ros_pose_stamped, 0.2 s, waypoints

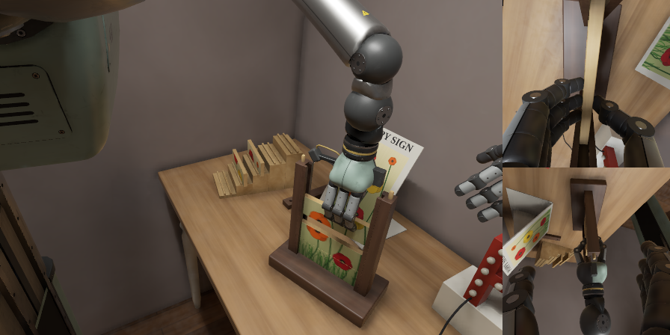R 626 -114 1130, -38 48 -79, -78 -62 0, 126, tips 0 -75 145, 23 74 147, 0 74 147, -23 74 147. L 504 28 965, 0 0 -100, 86 51 0, 7, tips 0 14 145, 23 -10 147, 0 -10 147, -23 -10 147. Base. Camera 173 -411 1399, 24 82 -53, 96 -28 0
right_pose: {position: {x: 0.6263, y: -0.1136, z: 1.1301}, orientation: {x: -0.851, y: 0.412, z: 0.294, w: 0.142}}
right_gripper: {position: 0.1261}
right_thumb: {thumb_x: 0.0000, thumb_y: -0.0753, thumb_z: 0.1451}
right_index: {index_x: 0.0230, index_y: 0.0736, index_z: 0.1467}
right_middle: {middle_x: 0.0000, middle_y: 0.0736, middle_z: 0.1467}
right_ring: {ring_x: -0.0230, ring_y: 0.0736, ring_z: 0.1467}
left_pose: {position: {x: 0.5039, y: 0.0279, z: 0.9650}, orientation: {x: -0.494, y: -0.870, z: 0.002, w: 0.001}}
left_gripper: {position: 0.0070}
left_thumb: {thumb_x: 0.0000, thumb_y: 0.0145, thumb_z: 0.1449}
left_index: {index_x: 0.0230, index_y: -0.0103, index_z: 0.1472}
left_middle: {middle_x: 0.0000, middle_y: -0.0103, middle_z: 0.1466}
left_ring: {ring_x: -0.0230, ring_y: -0.0104, ring_z: 0.1467}
base: {forward: 0.0000, left: 0.0000, turn_left: 0.000}

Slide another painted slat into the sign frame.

right_pose: {position: {x: 0.6266, y: -0.1135, z: 1.1299}, orientation: {x: -0.851, y: 0.412, z: 0.294, w: 0.141}}
left_pose: {position: {x: 0.5045, y: 0.0286, z: 0.9588}, orientation: {x: -0.494, y: -0.870, z: 0.001, w: 0.001}}
left_gripper: {position: 0.0000}
left_thumb: {thumb_x: 0.0000, thumb_y: 0.0012, thumb_z: 0.1393}
left_index: {index_x: 0.0230, index_y: -0.0025, index_z: 0.1438}
left_middle: {middle_x: 0.0000, middle_y: -0.0042, middle_z: 0.1440}
left_ring: {ring_x: -0.0230, ring_y: -0.0040, ring_z: 0.1440}
base: {forward: 0.0000, left: -0.0002, turn_left: 0.000}
